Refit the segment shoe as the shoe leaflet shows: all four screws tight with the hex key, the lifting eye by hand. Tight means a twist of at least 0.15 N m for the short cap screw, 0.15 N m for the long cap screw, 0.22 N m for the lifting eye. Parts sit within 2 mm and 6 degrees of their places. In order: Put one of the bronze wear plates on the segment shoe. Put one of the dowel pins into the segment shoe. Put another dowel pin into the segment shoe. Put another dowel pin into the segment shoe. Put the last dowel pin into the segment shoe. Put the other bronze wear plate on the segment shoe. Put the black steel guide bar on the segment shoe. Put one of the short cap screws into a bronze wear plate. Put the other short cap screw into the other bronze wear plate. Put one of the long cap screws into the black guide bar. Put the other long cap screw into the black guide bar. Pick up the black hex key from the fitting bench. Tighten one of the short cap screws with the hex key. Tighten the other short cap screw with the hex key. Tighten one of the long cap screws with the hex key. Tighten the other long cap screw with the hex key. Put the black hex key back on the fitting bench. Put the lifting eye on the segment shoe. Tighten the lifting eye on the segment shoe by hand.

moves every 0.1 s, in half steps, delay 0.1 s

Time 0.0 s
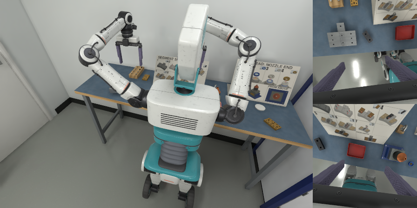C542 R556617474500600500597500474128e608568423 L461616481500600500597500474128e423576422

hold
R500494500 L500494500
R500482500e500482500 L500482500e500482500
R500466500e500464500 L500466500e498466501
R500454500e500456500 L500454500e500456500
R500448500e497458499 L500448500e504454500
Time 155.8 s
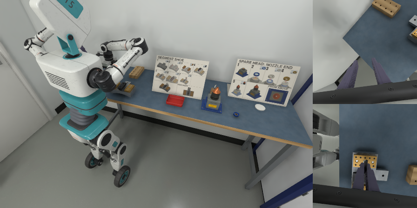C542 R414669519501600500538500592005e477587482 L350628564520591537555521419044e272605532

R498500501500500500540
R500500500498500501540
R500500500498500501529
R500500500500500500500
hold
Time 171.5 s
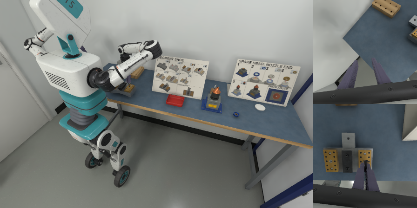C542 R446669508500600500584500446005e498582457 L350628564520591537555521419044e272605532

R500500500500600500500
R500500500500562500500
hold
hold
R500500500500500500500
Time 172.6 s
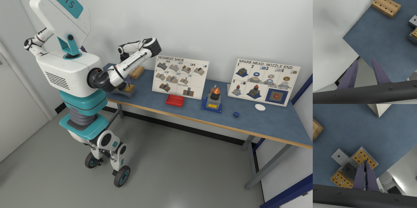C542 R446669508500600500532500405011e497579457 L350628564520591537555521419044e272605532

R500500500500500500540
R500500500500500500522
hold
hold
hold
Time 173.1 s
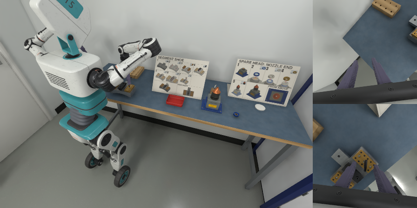C542 R446669508500600500532500405065e497579457 L350628564520591537555521419044e272605532

R500498500
R500482500e497486492
R503466498500498500500
R518474490500488500500
R536492485500480500500
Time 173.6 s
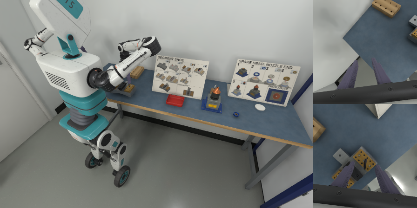C542 R447664507500600500534500406065e496577455 L350628565520591537555521419044e272605532

R544500487500474500500
R544500489500474500500
R537500487500474500500
R528500481500474500500
R515500473499474498500
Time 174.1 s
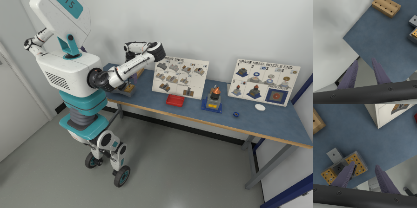C542 R458664503499600500555501417065e502581446 L350628565521591537555521419044e272605532

R505500468499474498500
R486500466500474500500e504496481
R471500464500474500500
R464500479500474500500
R465500495500472500500
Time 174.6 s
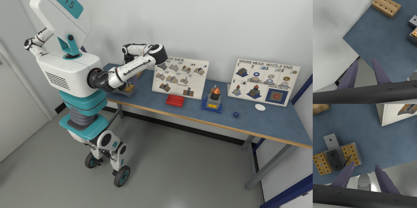C542 R455664495500600501574501433065e505582440 L350628564520591537555521419044e273605532

R471500510497474499500
R475500524498474501500
R483500536500474500500
R492500542500474500500
R507500553500474500500
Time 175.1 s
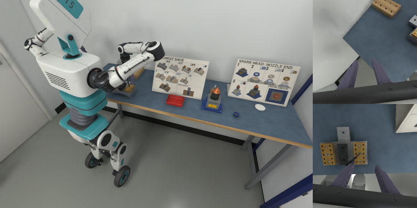C542 R448664500500600500589500454065e501581448 L350628564520591537555521419044e273605532

R520500561501474502500e493506525
R531500552501474502500
R535500534502474499500
R536500517502474499500
R535500505502474499500
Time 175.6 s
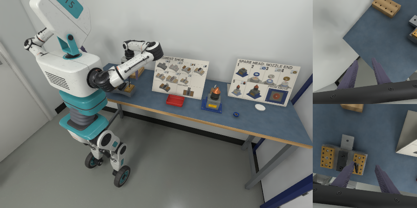C542 R455664513500600500598500478065e500584454 L350628565520591537555521419044e272605532

R532500493500474500500
R526500482500474500500
R515502465502474499500
R504500453502474499500
R492500460500474500500
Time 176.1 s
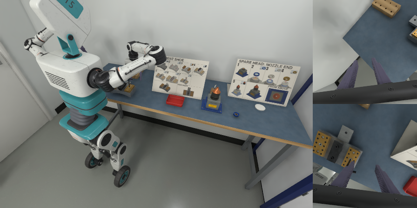C542 R462664508500600501600500503065e504587447 L350628565520591537555521419044e272605532

R479500473500474500500
R471500486497472499500e494490509
R464500498497472499500
R463500513500474500500
R464500525500474500500
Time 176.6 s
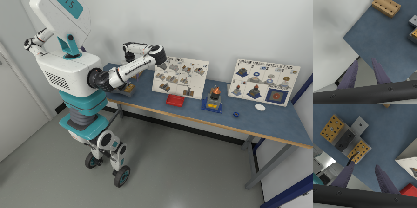C542 R455664503500600500596500529065e504586446 L350628565520591537555521419044e272605532

R466500543500474500500
R470500555500474500500
R484500557501474502500
R498500550501474502500
R512500538501474502500e491502516
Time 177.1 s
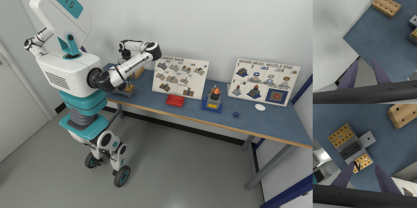C542 R448664516500600500586500552065e498586460 L350628565520591537555521419044e273605532

R522500529502474499500
R527500518502474499500
R532500507502474499500
R538500488502474499500
R537500470500474500500
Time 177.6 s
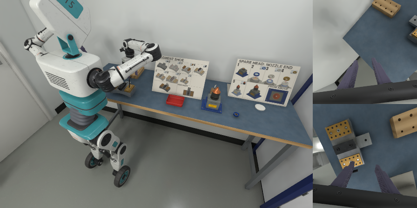C542 R455664521500600500570500572065e498588461 L350628565520591537555521419044e272605532

R524500464500474500500
R506500467500474500500
R490500471500474500500
R477500474500474500500
R468500481500474500500
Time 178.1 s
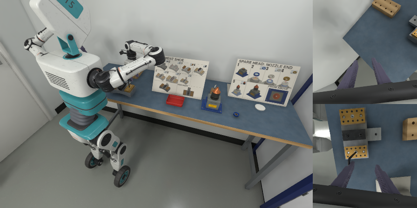C542 R457664512500600501550500587065e503590453 L350628565520591537555521419044e272605532

R456500489497474499500e488490521
R445500504497474499500e477486537
R438500519500474500500
R446500527501474502500
R464500532501474502500
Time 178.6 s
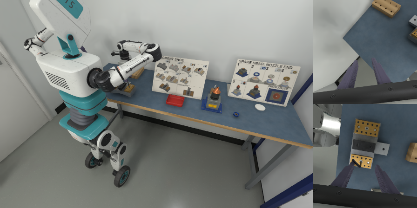C542 R444664513500600500526500596065e499588460 L350628565520591537555521419044e273605532

R481500535500474500500
R492500535500474500500
R505500533501474502500
R519500528501474502500
R534500518500474500500
